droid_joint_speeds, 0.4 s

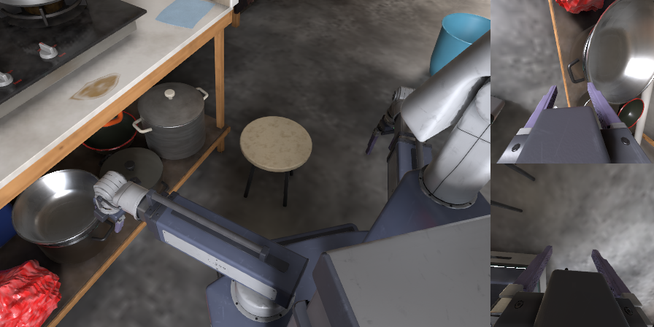R joints 28 15 74 0 -90 -28, 481 -400 202, 0 0 -100, 0 -100 0, 80. L joints 48 3 10 0 -71 85, 382 534 215, 23 24 -94, 70 63 33, 61. Torso joints 115. Camera -231 319 1155, 61 -19 -77, -24 -97 4

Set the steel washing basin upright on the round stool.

[0.00, 0.000, 0.000, 0.00, 0.00, 0.00, 0.00, 0.02, 0.001, 0.001, 0.01, 0.01, 0.02, 0.24, 0.000]
